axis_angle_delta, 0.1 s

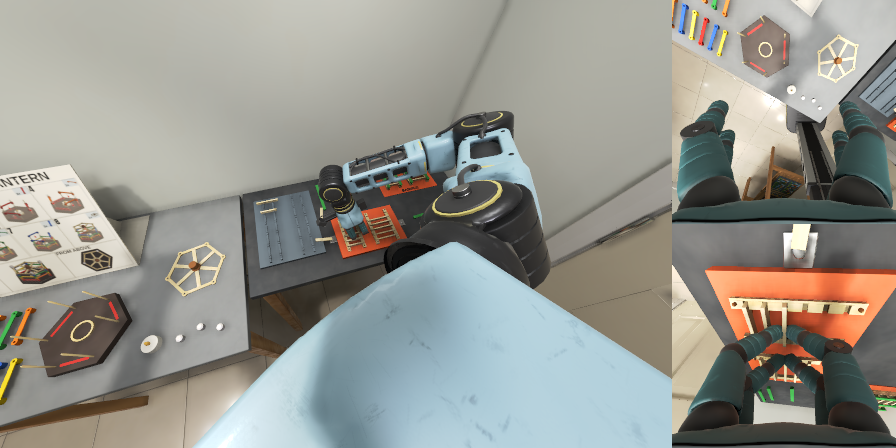R 303 -367 835, -26 -24 -94, 85 -51 -11, 0, tips 19 -8 132, 19 9 131, -19 7 131, -19 -7 131. L 533 249 1180, 0 0 -100, 0 -100 0, 112, tips 19 66 131, 19 -66 131, -19 -66 131, -19 66 131. Base. Head -47 57. Camera 102 -52 1430, 38 -40 -84, -73 -69 0

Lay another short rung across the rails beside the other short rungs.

right position: 0.0 0.0 -0.1; rotation: -0.32 0.89 0.32 0.1; gripper: 0.7; thumb: 0.0 -0.4 0.0; index: 0.0 0.4 0.0; middle: 0.0 0.3 0.0; ring: 0.0 -0.3 0.0
left position: 0.0 0.0 0.0
base: 0.0 0.0 0.0
head: 0.1 0.0
